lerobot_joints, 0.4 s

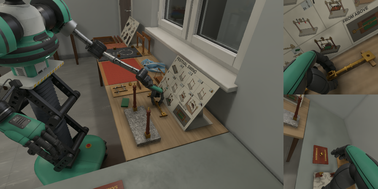R joints 27 132 -62 141 40 -12 69, 291 -403 258, 0 0 -100, 100 0 0, 96, tips 15 -12 123, 21 106 124, 4 106 125, -13 107 122, -28 104 102. L joints 41 17 -44 52 16 -49 63, 618 184 19, 1 -21 -98, -89 -45 9, 22, tips 15 -28 125, 24 -64 126, 6 -66 125, -10 -40 66, -21 -39 60. Torso joints 335. Base. Camera 643 -688 697, -12 81 -58, 99 15 1
{"right_j1.pos": 26.6, "right_j2.pos": 132.4, "right_j3.pos": -62.3, "right_j4.pos": 140.9, "right_j5.pos": 40.3, "right_j6.pos": -12.1, "right_j7.pos": 68.8, "right_grip.pos": 100, "right_thumb_x.pos": 15.0, "right_thumb_y.pos": -12.0, "right_thumb_z.pos": 123.1, "right_index_x.pos": 21.1, "right_index_y.pos": 105.6, "right_index_z.pos": 124.2, "right_middle_x.pos": 3.9, "right_middle_y.pos": 106.2, "right_middle_z.pos": 125.3, "right_ring_x.pos": -12.5, "right_ring_y.pos": 106.7, "right_ring_z.pos": 121.6, "right_little_x.pos": -28.2, "right_little_y.pos": 104.3, "right_little_z.pos": 102.2, "left_j1.pos": 40.9, "left_j2.pos": 17.1, "left_j3.pos": -44.2, "left_j4.pos": 52.4, "left_j5.pos": 15.7, "left_j6.pos": -49.4, "left_j7.pos": 62.6, "left_grip.pos": 23, "left_thumb_x.pos": 14.8, "left_thumb_y.pos": -28.1, "left_thumb_z.pos": 124.5, "left_index_x.pos": 24.0, "left_index_y.pos": -64.0, "left_index_z.pos": 125.7, "left_middle_x.pos": 6.1, "left_middle_y.pos": -65.6, "left_middle_z.pos": 125.1, "left_ring_x.pos": -9.8, "left_ring_y.pos": -40.3, "left_ring_z.pos": 66.1, "left_little_x.pos": -21.4, "left_little_y.pos": -39.4, "left_little_z.pos": 59.5, "t1.pos": 334.7, "forward.pos": 0.0, "left.pos": 0.0, "turn_left.pos": 0.0}

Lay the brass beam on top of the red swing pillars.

{"right_j1.pos": 26.6, "right_j2.pos": 132.4, "right_j3.pos": -62.3, "right_j4.pos": 140.9, "right_j5.pos": 40.3, "right_j6.pos": -12.1, "right_j7.pos": 68.8, "right_grip.pos": 100, "right_thumb_x.pos": 14.9, "right_thumb_y.pos": -11.9, "right_thumb_z.pos": 123.1, "right_index_x.pos": 21.1, "right_index_y.pos": 105.6, "right_index_z.pos": 124.3, "right_middle_x.pos": 3.9, "right_middle_y.pos": 106.2, "right_middle_z.pos": 125.3, "right_ring_x.pos": -12.6, "right_ring_y.pos": 106.7, "right_ring_z.pos": 121.6, "right_little_x.pos": -28.2, "right_little_y.pos": 104.3, "right_little_z.pos": 102.2, "left_j1.pos": 40.9, "left_j2.pos": 17.1, "left_j3.pos": -44.2, "left_j4.pos": 52.4, "left_j5.pos": 15.7, "left_j6.pos": -49.4, "left_j7.pos": 62.6, "left_grip.pos": 0, "left_thumb_x.pos": 17.3, "left_thumb_y.pos": -51.6, "left_thumb_z.pos": 117.3, "left_index_x.pos": 22.1, "left_index_y.pos": -49.7, "left_index_z.pos": 121.9, "left_middle_x.pos": 5.6, "left_middle_y.pos": -53.3, "left_middle_z.pos": 121.4, "left_ring_x.pos": -9.8, "left_ring_y.pos": -40.3, "left_ring_z.pos": 63.6, "left_little_x.pos": -21.4, "left_little_y.pos": -39.4, "left_little_z.pos": 57.5, "t1.pos": 334.7, "forward.pos": 0.1, "left.pos": -0.1, "turn_left.pos": 0.0}
